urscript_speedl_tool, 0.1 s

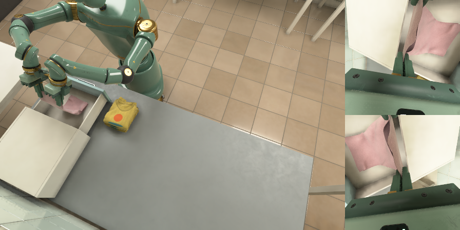R -658 832 467, -14 87 -48, -32 -50 -81, 2. L -556 833 421, -34 86 -39, 33 50 80, 2. Base. Camera 1060, -2 92 39, 100 2 0

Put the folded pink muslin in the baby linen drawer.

speedl(in_tool([-0.001, 0.016, 0.029, 0.00, 0.00, 0.00]), a=5) # right
rq_move(255) # right
speedl(in_tool([-0.005, -0.016, 0.029, 0.00, 0.00, 0.00]), a=5) # left
rq_move(255) # left
set_base([0.000, 0.000, 0.00])
